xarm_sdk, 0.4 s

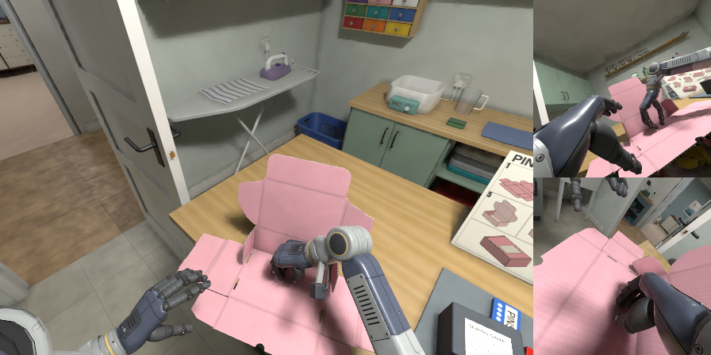R 446 49 868, 0 0 -100, 21 98 0, 15, tips 15 32 124, 21 62 125, 4 62 125, -13 63 122, -28 64 109. L 297 220 943, 62 -56 -55, -54 20 -81, 96, tips 15 11 123, 21 -104 125, 4 -105 125, -13 -106 122, -28 -103 102. Base. Head 14 40. Camera 112 20 1490, 74 18 -65, 24 -97 0
right.set_servo_cartesian([445.7, 48.9, 867.8, 179.7, 0.2, 168.1])
right.set_gripper_position(134)
right.move_thumb(14.9, 32.0, 124.4)
right.move_index(21.3, 61.9, 125.1)
right.move_middle(3.7, 62.3, 125.0)
right.move_ring(-12.8, 63.0, 121.7)
right.move_little(-27.5, 64.3, 109.3)
left.set_servo_cartesian([296.5, 220.3, 942.7, -124.1, -10.3, -125.4])
left.set_gripper_position(850)
left.move_thumb(14.8, 10.6, 123.5)
left.move_index(21.5, -104.2, 124.8)
left.move_middle(3.9, -104.7, 125.4)
left.move_ring(-12.8, -105.5, 122.0)
left.move_little(-28.1, -103.3, 102.4)
base.move(0.0, 0.0, 0.0)
head.move(14.0, 40.2)

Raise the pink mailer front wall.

right.set_servo_cartesian([444.4, 48.2, 859.6, 179.7, -0.1, 168.1])
right.set_gripper_position(159)
right.move_thumb(15.5, 29.1, 125.3)
right.move_index(21.3, 61.8, 125.1)
right.move_middle(3.6, 62.2, 125.0)
right.move_ring(-12.9, 62.9, 121.7)
right.move_little(-27.6, 64.2, 109.3)
left.set_servo_cartesian([270.3, 192.2, 927.0, -118.5, -3.7, -125.2])
left.move_thumb(14.9, 12.4, 123.6)
left.move_index(21.5, -106.3, 124.8)
left.move_middle(3.9, -105.9, 125.4)
left.move_ring(-12.8, -106.5, 122.0)
left.move_little(-28.1, -104.3, 102.4)
base.move(0.1, -0.1, 0.0)
